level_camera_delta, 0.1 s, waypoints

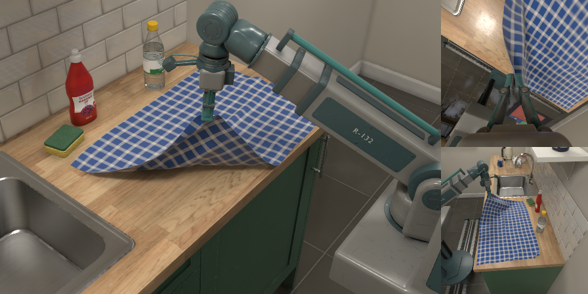R 0 735 1029, -6 100 2, -1 -2 100, 2. Base. Camera 1124, 2 63 78, 100 -4 0

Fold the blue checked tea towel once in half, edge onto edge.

R497485595501506501498 B500501500
